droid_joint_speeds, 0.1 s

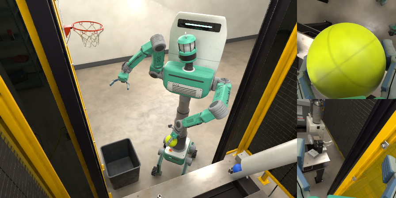R joints 159 -15 -55 143 -62 83 -144, 428 -426 749, 96 17 -22, 20 -97 12, 116. L joints 101 3 42 110 55 31 21, 408 5 290, 20 -29 -94, -93 26 -27, 103. Torso joints 487. Base. Camera 1417 242 1591, -71 -31 -63, -39 92 0

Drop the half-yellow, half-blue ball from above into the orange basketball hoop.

[0.01, -0.02, 0.01, 0.01, 0.01, -0.01, 0.01, 0.00, 0.00, 0.02, 0.00, 0.01, -0.02, 0.00, 0.00, 0.19, 0.000, 0.003, -0.052, -0.43]
